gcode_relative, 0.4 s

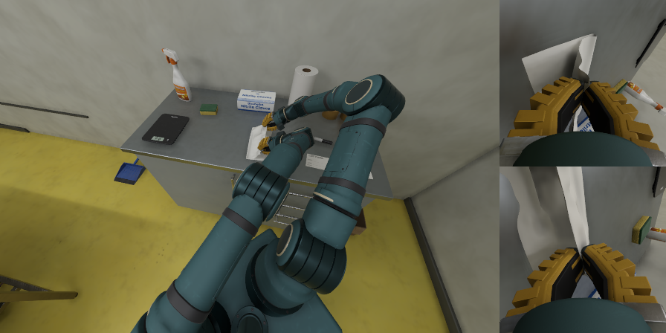R 587 -466 59, 56 50 -66, 43 50 75, 0. L 470 -363 58, 67 36 -65, 45 50 74, 0. Camera 72 -39 606, 50 -32 -80, -54 -84 0

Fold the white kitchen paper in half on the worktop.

T1 G91 G1 X-8.2 Y-11.0 Z-21.3 A0.4 B-0.3 C0.1 S0.6
T2 G91 G1 X-13.4 Y-5.3 Z-19.9 A0.6 B-0.4 C0.0 S0.0
